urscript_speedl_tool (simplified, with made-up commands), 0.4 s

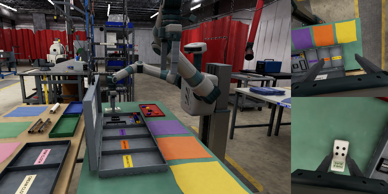R -275 509 1598, 0 100 0, 35 0 -94, 56. L 94 77 784, 0 100 0, 19 0 -98, 128. Base. Camera 537, 0 24 97, 100 -2 0

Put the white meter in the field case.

right: speedl(in_tool([-0.002, -0.001, -0.015, 0.00, 0.00, 0.00]), a=5)
right: rq_move(156)
left: speedl(in_tool([0.000, 0.000, 0.000, 0.00, 0.00, 0.00]), a=5)
left: rq_move(0)
set_base([0.000, 0.000, 0.000])
